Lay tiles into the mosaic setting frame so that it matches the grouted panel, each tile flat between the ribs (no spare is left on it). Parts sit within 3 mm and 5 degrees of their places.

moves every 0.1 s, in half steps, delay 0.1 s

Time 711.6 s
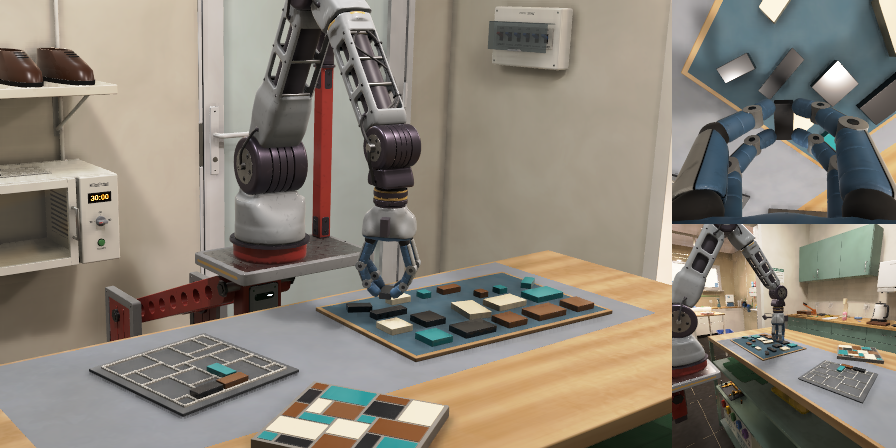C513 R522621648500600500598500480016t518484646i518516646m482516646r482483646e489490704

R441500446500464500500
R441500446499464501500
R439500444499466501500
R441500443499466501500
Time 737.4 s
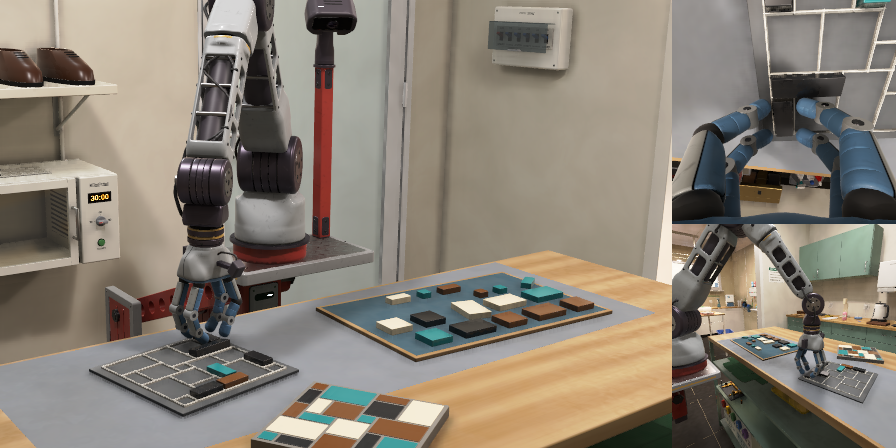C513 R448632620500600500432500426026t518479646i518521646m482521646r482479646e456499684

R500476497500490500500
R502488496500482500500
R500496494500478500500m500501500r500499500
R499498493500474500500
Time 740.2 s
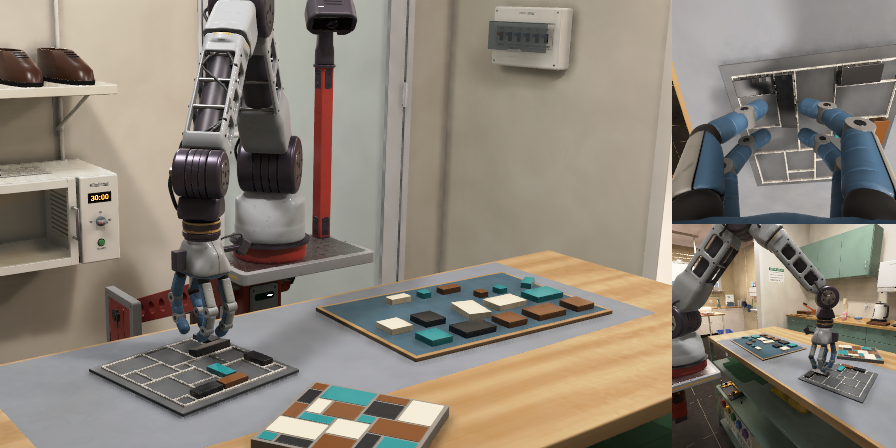C513 R448628608500600500571500430030t518476646i518523646m482523646r482477646e456503678

R499526499
R499526499
R500518500
R500508500
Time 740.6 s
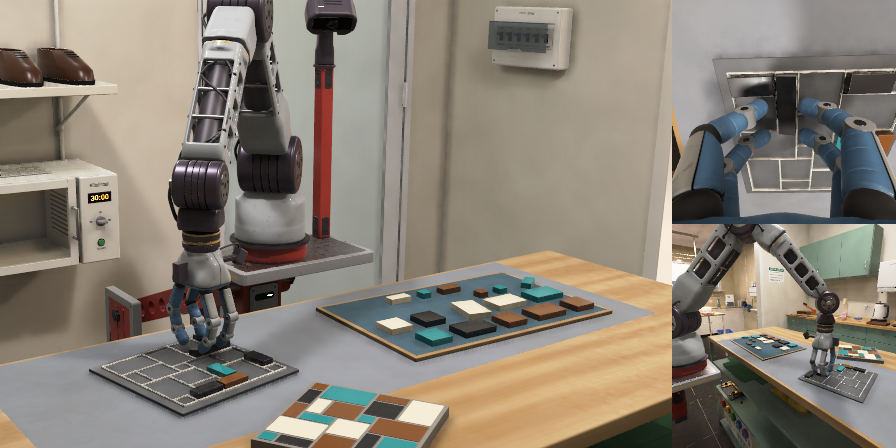C513 R447633608500600500574500433030t518476646i518523646m482523646r482477646e456505676

hold
hold
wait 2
R499500501
R497500503
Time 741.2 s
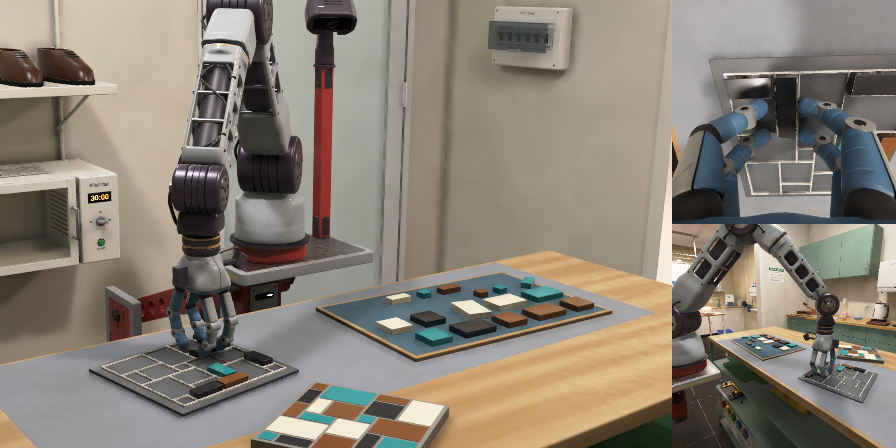C513 R447633608500600500574500433030t518476646i518523646m482523646r482477646e456505676

R497500503
hold
R499500501
hold
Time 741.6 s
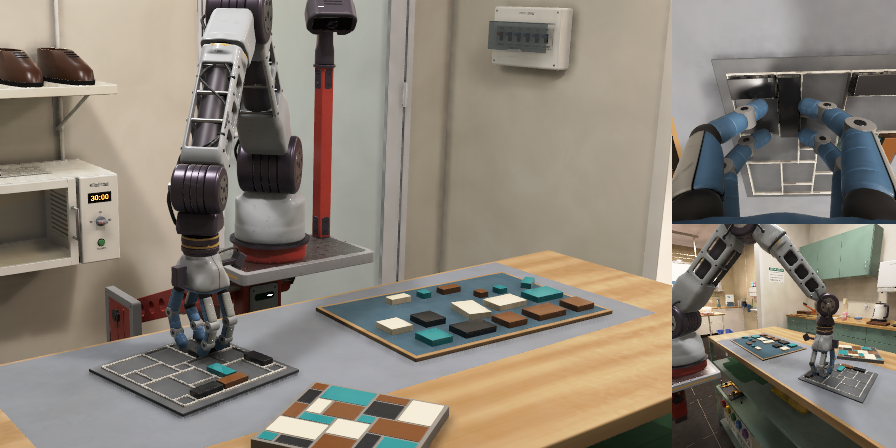C513 R447633608500600500574500433030t518476646i518523646m482523646r482477646e456505676

hold
R501500499t500500501i500501501
R503498497
R503496497
R503496497
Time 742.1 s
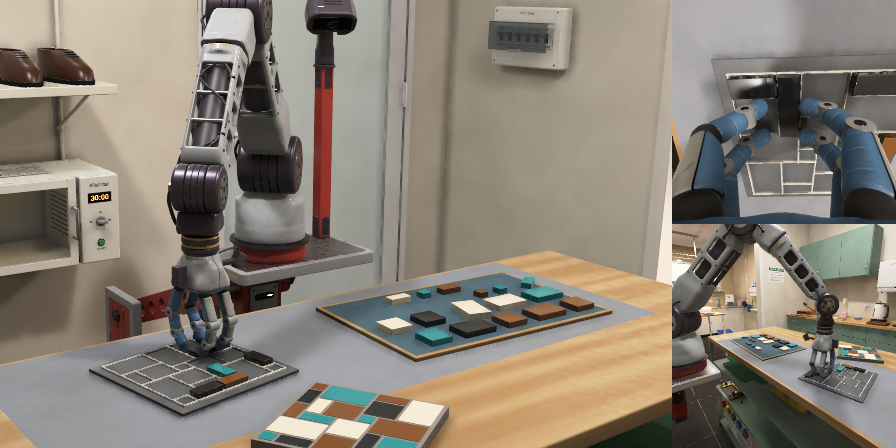C513 R447633608500600500574500433032t518476647i518524647m482524646r482477646e456505676

Ri500499500
R501500499
hold
hold
R500492500t500499500i500501500m500501500r500498500
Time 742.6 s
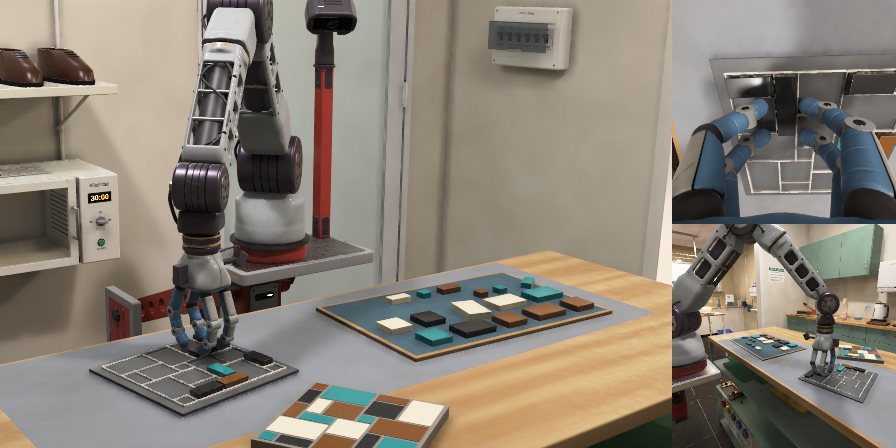C513 R448633608500600500574500433031t518476647i518523647m482524646r482477646e456505676

R500480500t500495500i500505500m500505500r500495500
R500466500t500492500i500508500m500508500r500492500
R506456503500498500500t500489500i500511500m500511500r500490500
R525458512500492500500i500509500m500509500r500491500
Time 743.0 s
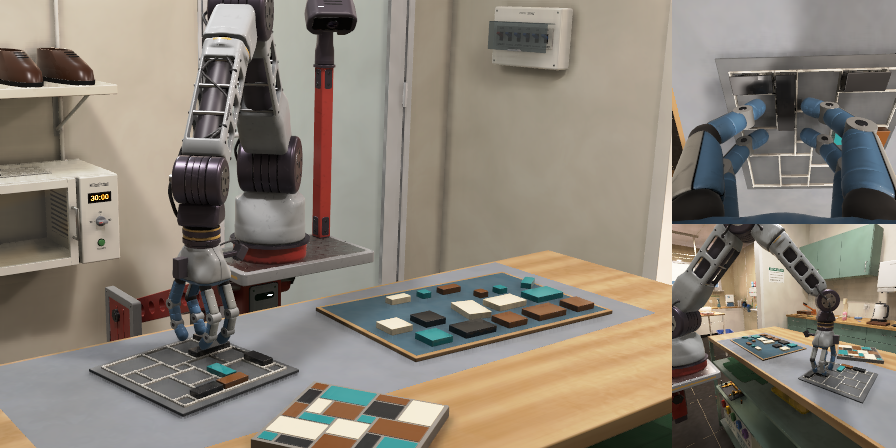C513 R448628608500600500574500433042t518471647i518529647m482529647r482471647e457502679

R549466523500486500500
R571482535500480500500
R586494542500476500500
R592500545500476500500
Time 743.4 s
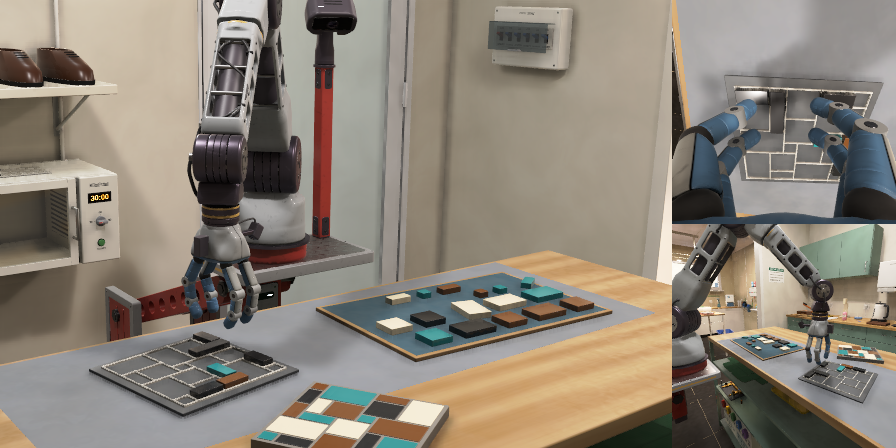C513 R457622612500600500580500440055t518465647i518535647m482536646r482464646e461498684

R591500547501474499500
R591500547501474499500
R593500547501474499500
R595498548500474500500
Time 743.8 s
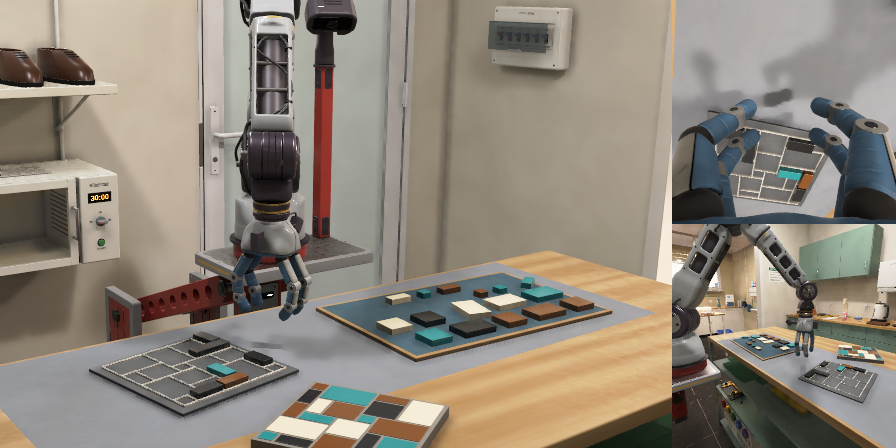C513 R476622622500600500590500457055t518464647i518536647m482536646r482464646e470494690

R593500547500474500500
R593500547501476499500
R593500547501476499500
R593500547500474497500
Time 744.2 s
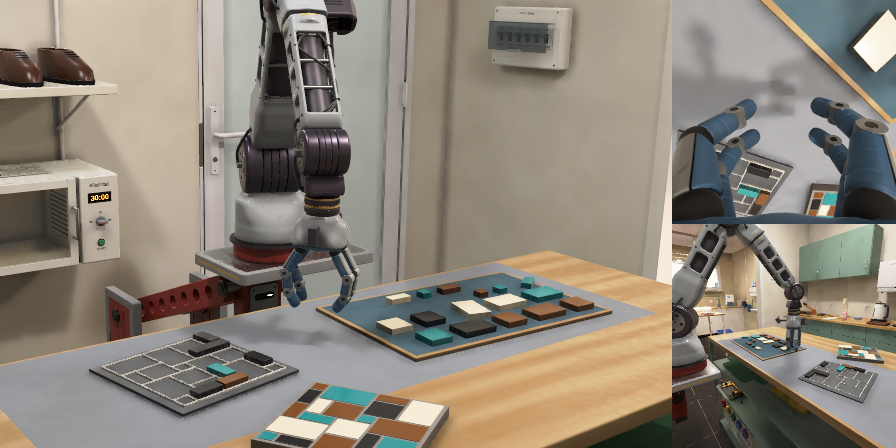C513 R497622632499600500597501474055t518464647i518536647m482536646r482464646e479492696

R593498547499474499500
R593498547500474500500
R593500547501474499500
R593502547501474499500
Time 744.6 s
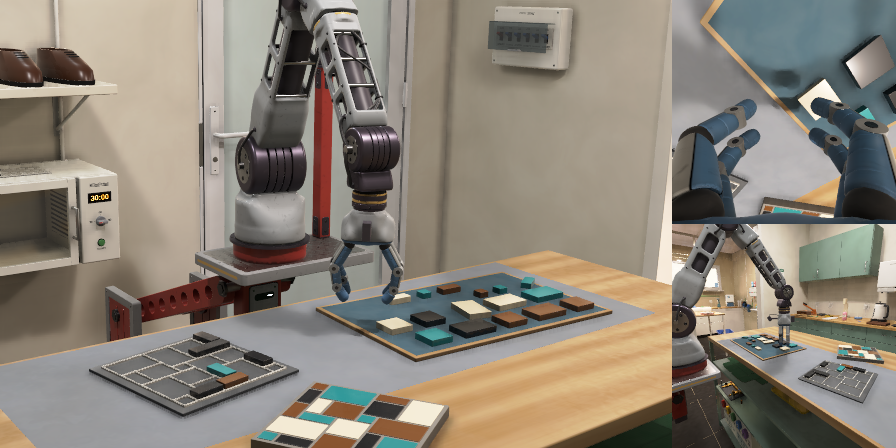C513 R519621644499600499600501496055t518464647i518536647m482536646r482464646e490491702

R593500547501474499500
R595500545501474499500
R593500544501476499500
R592500545500476500500
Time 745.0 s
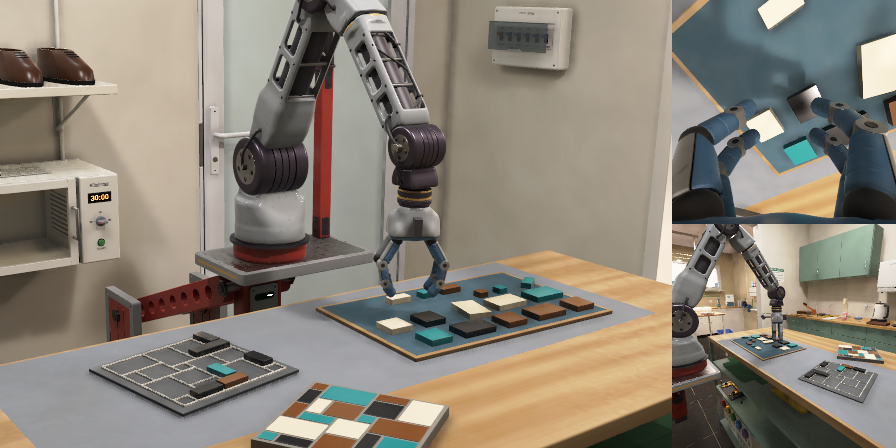C513 R539622654499600500599501515055t518464647i518536647m482536646r482464646e499492706

R592500545500474500500
R591502544500474497500
R581510539500478497500
R554530526501486499500
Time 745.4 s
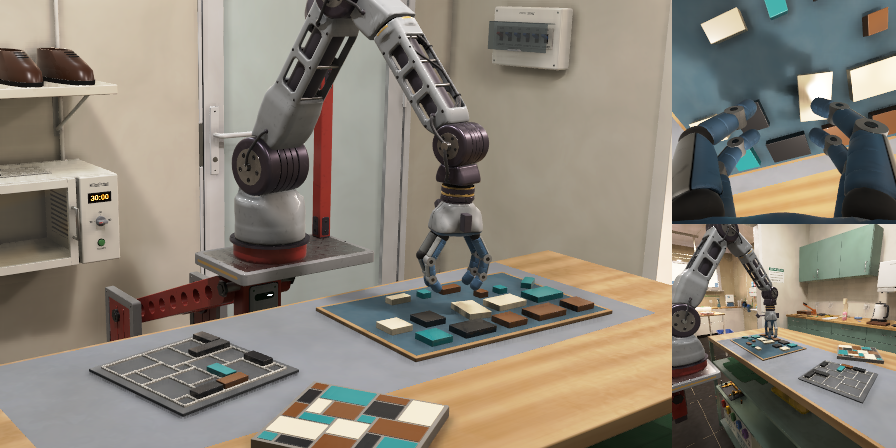C513 R559622663500600500594501533055t518464647i518536647m482536646r482464646e508495709

R528548512501492499500
R508550503
R501540501
R499526501
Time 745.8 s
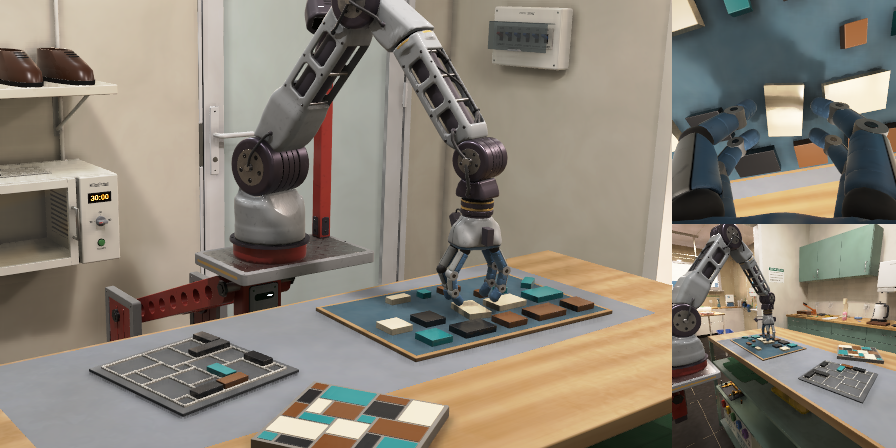C513 R564631666500600500593500538055t518464647i518536647m482536646r482464646e515499706

R499514501
hold
hold
hold
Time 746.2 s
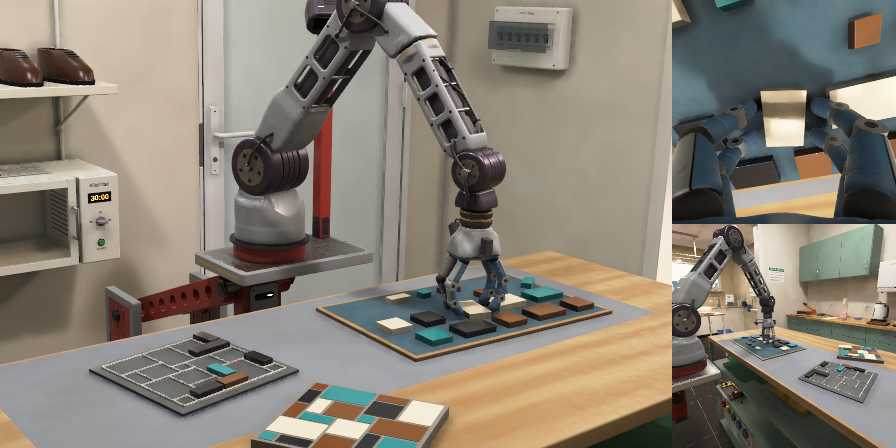C513 R564634666500600500593500538055t518464647i518536647m482536646r482464646e515500705

Rt500504500i500496500m500497500r500503500
Rt500506500i500495500m500495500r500505500
Ri500495500
Rt500504500i500496500m500495500r500505500
Rt500504499i500494499m500495499r500505499
Rt500501500i500498500m500499500r500501500
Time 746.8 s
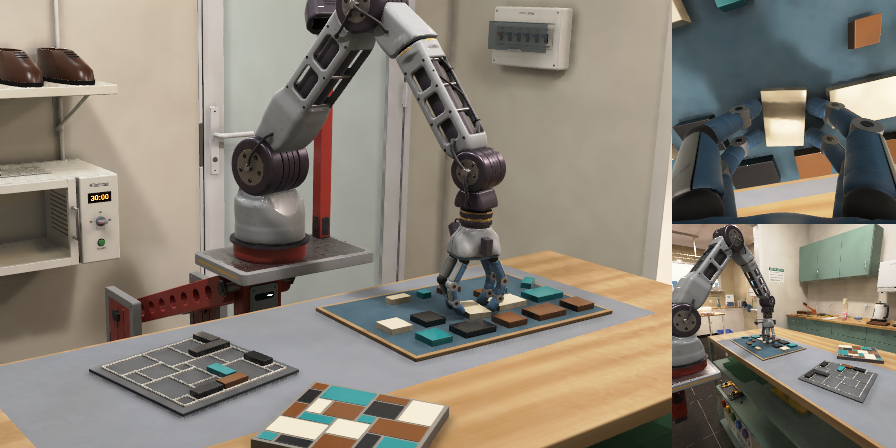C513 R564634666500600500593500538045t518470647i518531647m482531647r482469647e515500705

Rm500499500r500501500
Ri500499500
Rm500498500
Rt500501499i500498499
hold
R500496500i500497499m500498500
R500488500r500501500
R500474500m500498500
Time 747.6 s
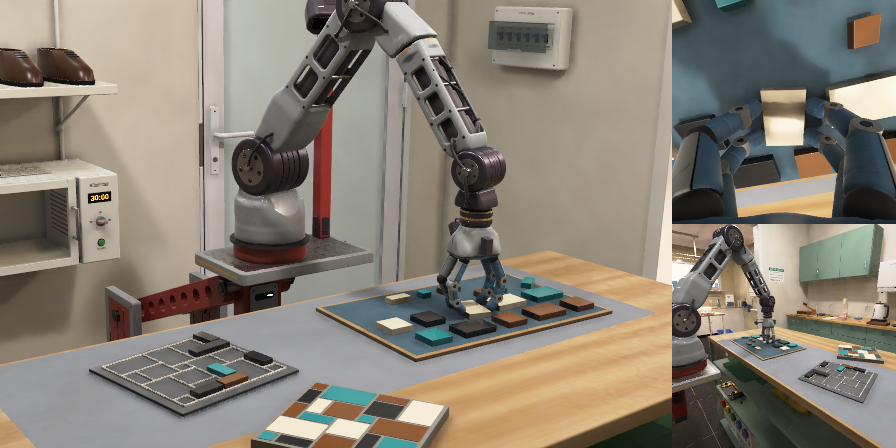C513 R564632666500600500593500538042t518471646i518528646m482529647r482470646e515500706

R500462500i500500501
R489454494500502500500m500501500
R471454484500506500500m500501500
R446466471500512500500i500501500
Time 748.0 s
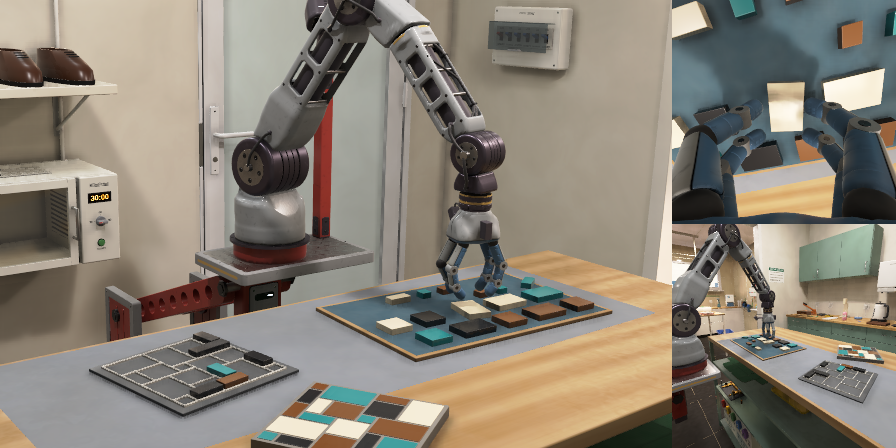C513 R562625665500600500593500537042t518471646i518529647m482528647r482471646e511497708

R423486462500518500500
R409496456500520500500
R408500455500522503500
R407500453500522503500
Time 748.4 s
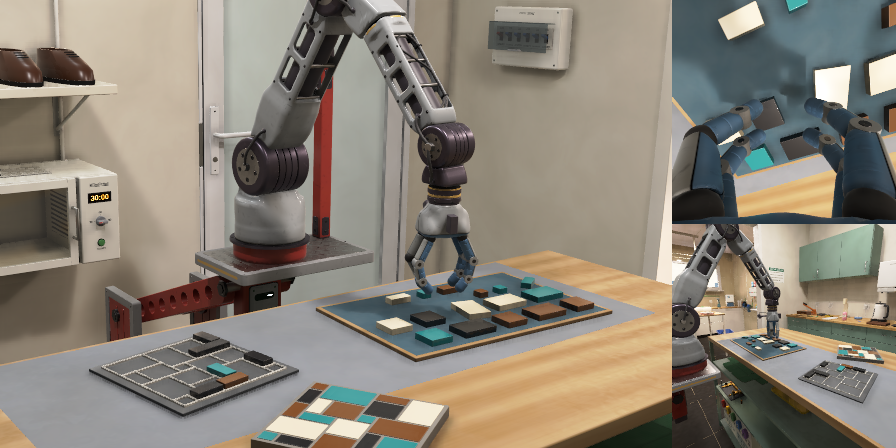C513 R543621656500600500597500522042t518471646i518529647m482529647r482471646e499492706

R408502452500520500500
R408500452500520500500
R408498452499520501500
R408498452499522501500
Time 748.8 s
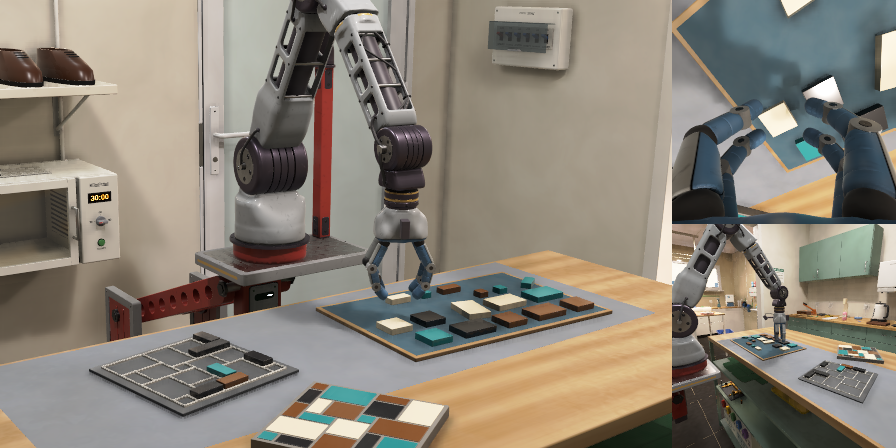C513 R526622647501600500600499509042t518471646i518529647m482529647r482471646e493491703

R409498453499522501500
R409500453500520503500
R408500452501520501500
R407502450500522500500
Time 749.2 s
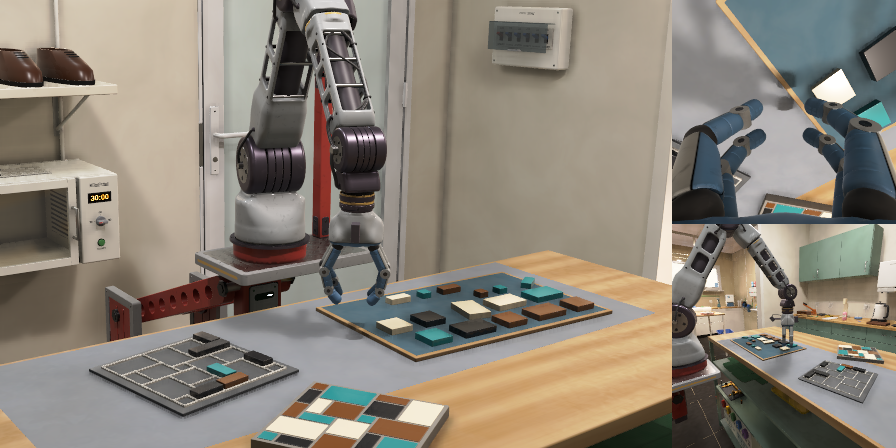C513 R504621635500600501600500492042t518471646i518529647m482529647r482471646e482491697

R408500452499522501500
R408500455499520501500
R408498455499520501500
R407498453500520500500
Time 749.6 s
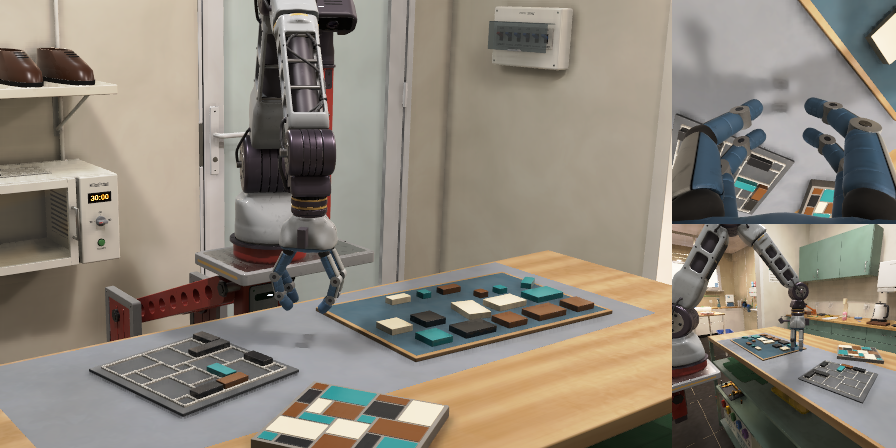C513 R484621625500600500597500476042t518471646i518529647m482529647r482471646e473493692

R410498450501520501500
R410500450500522503500
R410500450499522501500
R408500452499520501500
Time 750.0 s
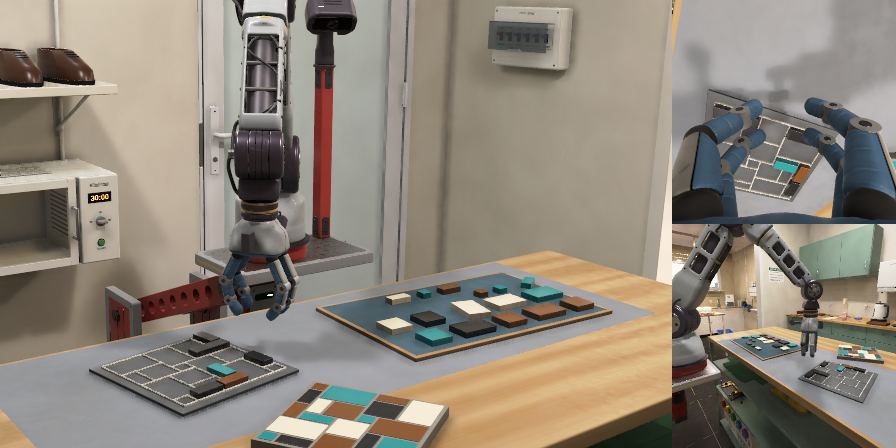C513 R467621616500600500593500463042t518471646i518529647m482529647r482471646e467496688

R407500453500520500500
R405500455500522500500
R405500455499522501500
R407498453499520501500
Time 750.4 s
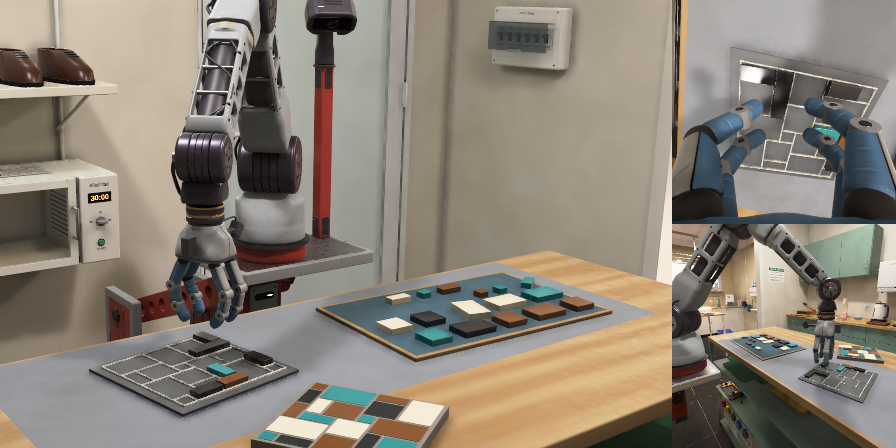C513 R445621604501600500585500447042t518471646i518529647m482529647r482471646e455502680

R408500452499520501500
R415502456501520501500
R425506461501518501500
R443516471499512501500
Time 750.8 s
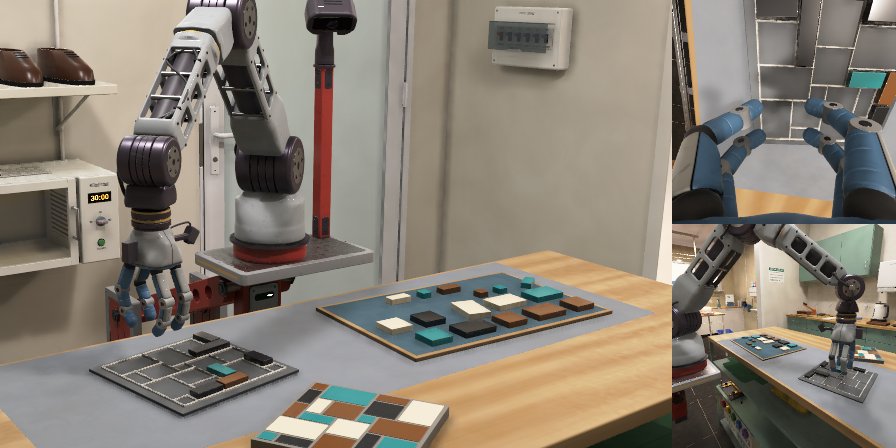C513 R428621596500600501577500437042t518471646i518529647m482529647r482471646e448508674

R469530485499506501500
R489534494
R497528497
R500520500
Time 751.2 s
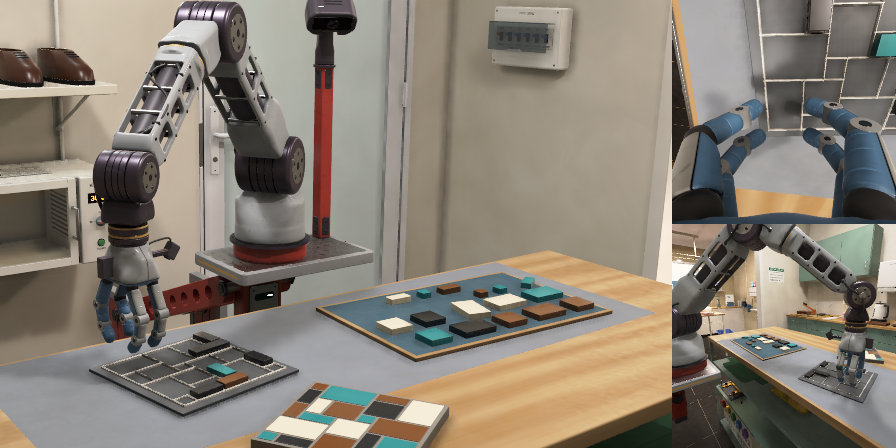C513 R422627593500600500575500434042t518471646i518529647m482529647r482471646e443514669

R501516499
R501516499
R501514499
R500512500
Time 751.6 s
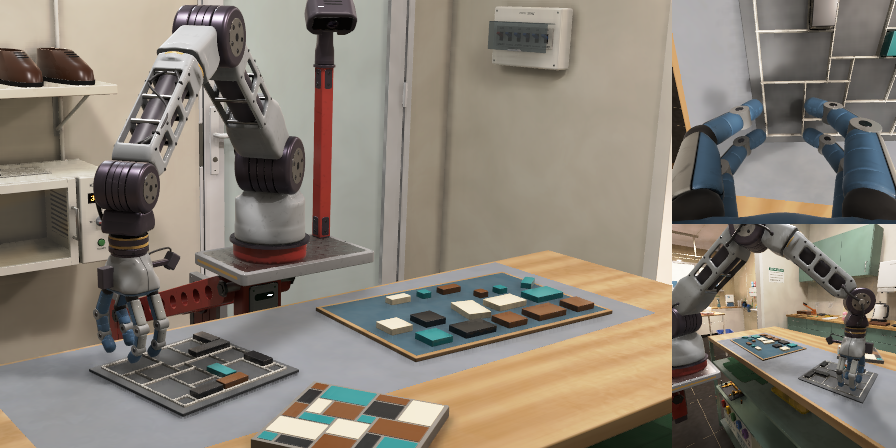C513 R422630593500600500575500434042t518471646i518529647m482529647r482471646e443515668

R500510500
hold
R500502500
hold
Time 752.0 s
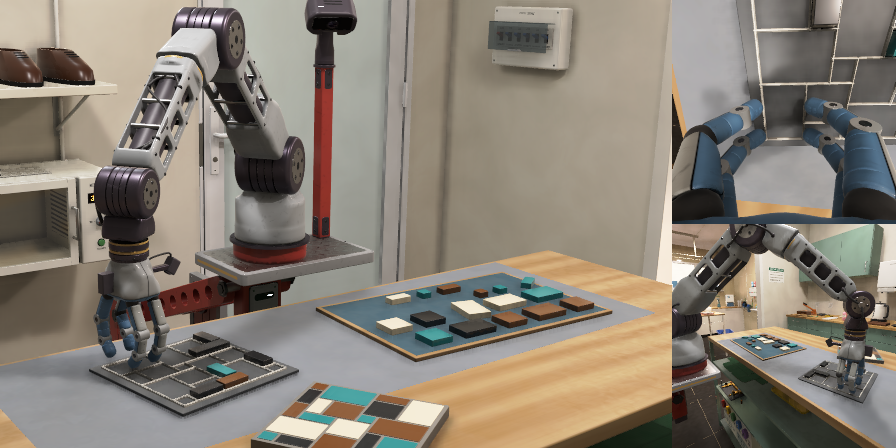C513 R422632593500600500575500434042t518471646i518529647m482529647r482471646e443516668

hold
R500492500t500502501i500496500m500497500r500503500
R500482500t500504501i500495500m500495500r500505500
R501466501t500504500i500495500
R507458504i500496499m500497499
R525458518500494500500t500506498i500491498m500491498r500509498
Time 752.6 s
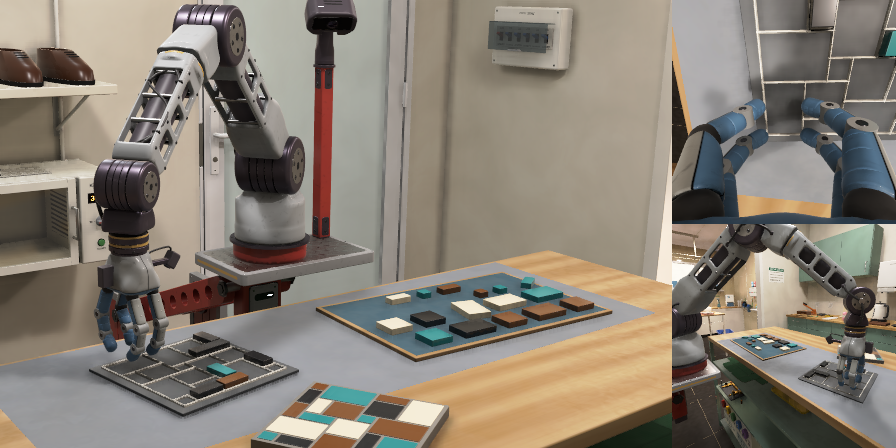C513 R423627593500600500575500434034t518475647i518525647m482525647r482475646e444513670

R547470533500486500500t500501500i500499500m500499500r500501500
R568482549500478500500t500503499i500495499m500495499r500505499
R579494558500474500500t500498501i500503501m500503501r500497501
R584498563501474499500
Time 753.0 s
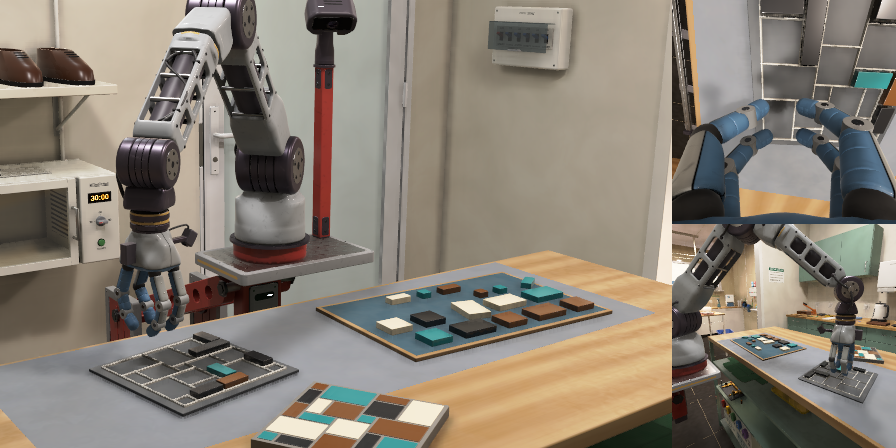C513 R431622599500600500581500441027t518478646i518521646m482521646r482479646e449506676

R584500563501474499500
R584500563500474500500
R586500562500474500500i500501500
R586498562501474499500
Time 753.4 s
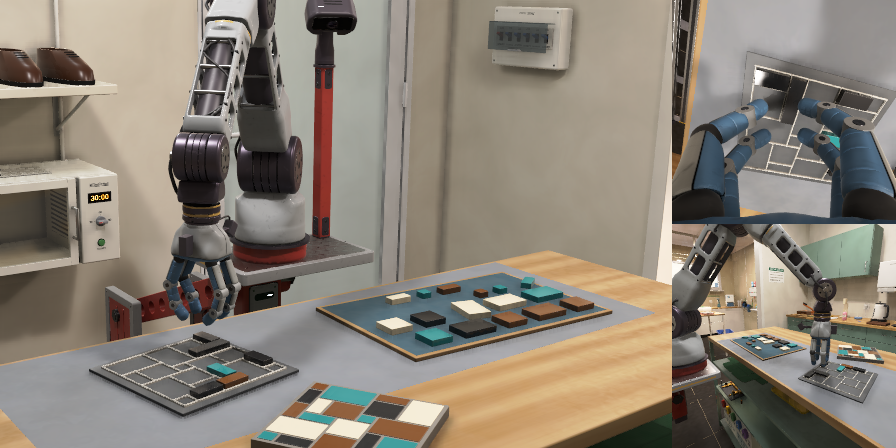C513 R452622614499600499592500460030t518476647i518523647m482523646r482477646e460496687

R586500562501474499500
R586500562501474499500
R586500562501474499500
R584500563501474499500
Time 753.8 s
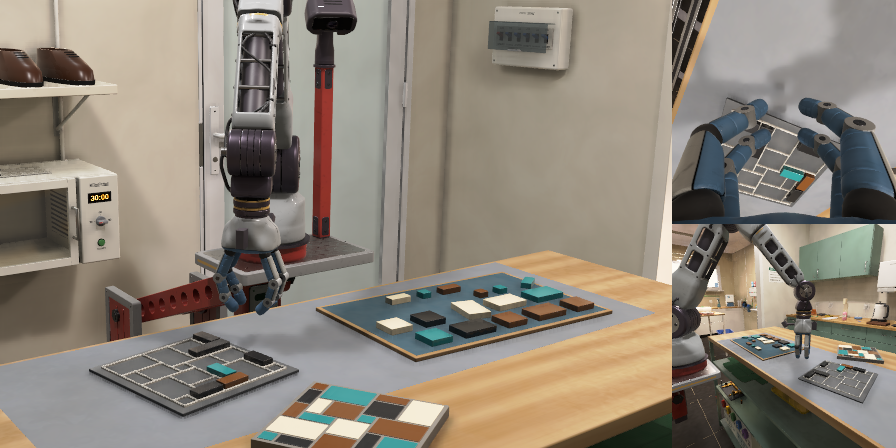C513 R470621628500600500598500478031t518476647i518523647m482523646r482477646e468491695

R584500563500474500500
R584500563500474500500
R584500561501474499500
R584500561501474499500
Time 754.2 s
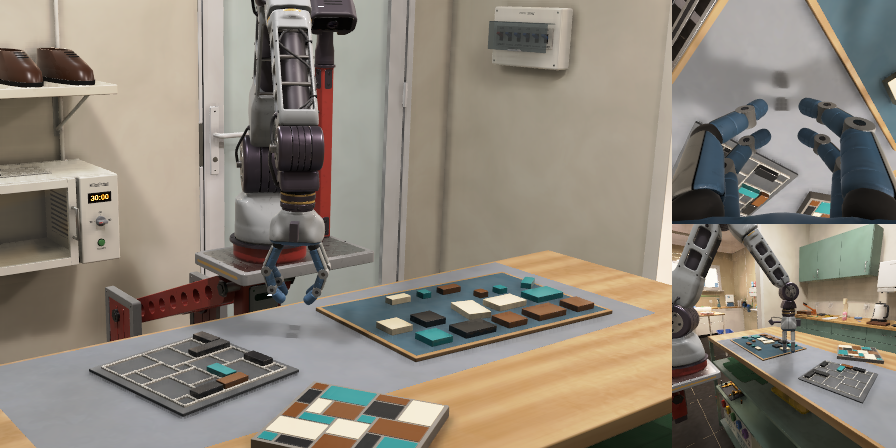C513 R488622641499600500600501498031t518476647i518523647m482523646r482477646e476488703

R584500561501474499500
R584500563501474499500
R584500563501474499500
R584500563500474497500
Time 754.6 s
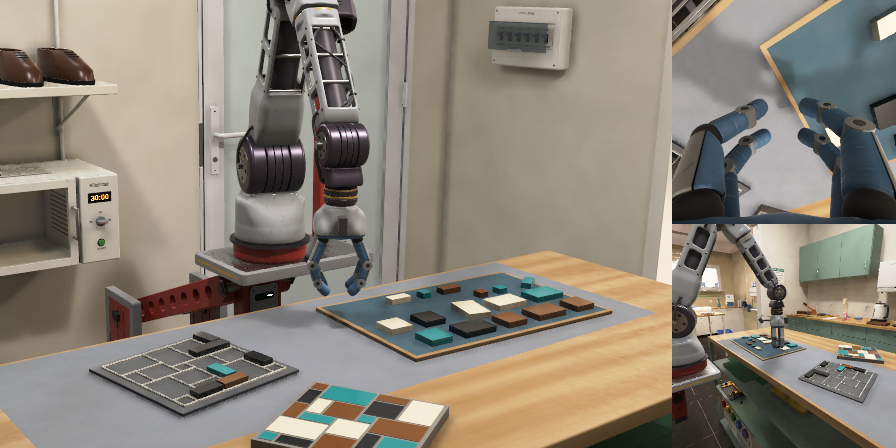C513 R506621655499600500599501517031t518476647i518523647m482523646r482477646e482486710

R584502561501474499500
R584500561500474500500
R586500562500474500500
R584498563500474497500
